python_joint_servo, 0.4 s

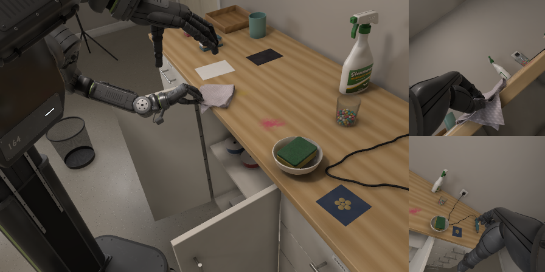R joints 123 18 -90 92 -95 70 -125, 521 63 1303, 16 8 -98, 89 43 17, 81, tips 13 -10 103, 18 89 104, 3 90 105, -11 90 102, -24 88 86. L joints -48 25 18 113 82 36 -47, 326 486 896, 71 46 -53, -45 -29 -85, 0, tips 13 -31 106, 19 -42 105, 3 -40 106, -11 -38 102, -23 -40 92. Torso joints 774. Camera 773 -417 1562, -35 69 -64, 93 35 -13
right.servo_j([2.153, 0.310, -1.566, 1.600, -1.658, 1.213, -2.184])
right.gripper.move(0.081)
right.move_thumb(0.013, -0.010, 0.103)
right.move_index(0.018, 0.089, 0.104)
right.move_middle(0.003, 0.090, 0.105)
right.move_ring(-0.011, 0.090, 0.102)
right.move_little(-0.024, 0.088, 0.086)
left.servo_j([-0.830, 0.428, 0.313, 1.974, 1.432, 0.623, -0.827])
left.gripper.move(0.000)
left.move_thumb(0.013, -0.031, 0.106)
left.move_index(0.019, -0.042, 0.105)
left.move_middle(0.003, -0.040, 0.106)
left.move_ring(-0.011, -0.038, 0.102)
left.move_little(-0.023, -0.040, 0.092)
torso.move(0.774)

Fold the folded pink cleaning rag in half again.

left.servo_j([-0.807, 0.421, 0.289, 1.959, 1.414, 0.635, -0.827])
left.move_thumb(0.014, -0.045, 0.101)
left.move_index(0.017, -0.034, 0.103)
left.move_middle(0.004, -0.036, 0.104)
left.move_ring(-0.011, -0.039, 0.102)
